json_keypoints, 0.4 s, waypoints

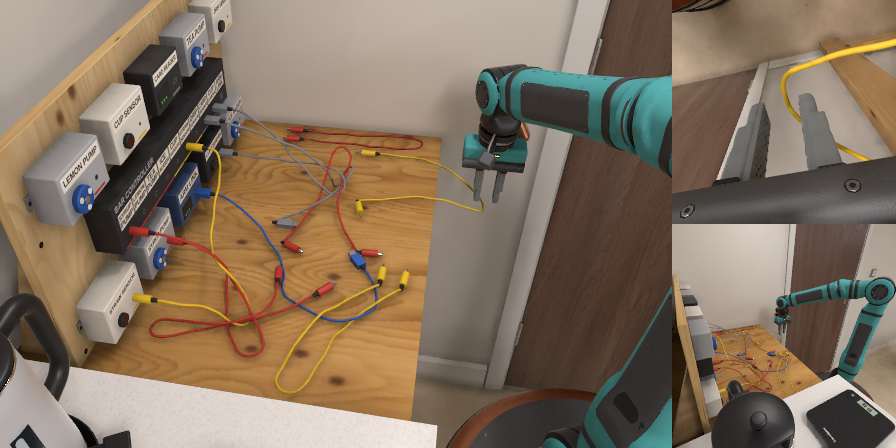R 100 -469 -7, 0 0 -100, 94 -35 0, 24. Camera 555 428 738, -13 -75 -65, -98 18 -1
{"arm": {"points": [99.4, -469.9, 113.0, 78.8, -461.5, -7.0, 120.3, -477.2, -7.0]}}

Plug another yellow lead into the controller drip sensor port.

{"arm": {"points": [99.1, -470.6, 119.9, 78.7, -462.2, -0.1, 120.2, -477.9, -0.1]}}
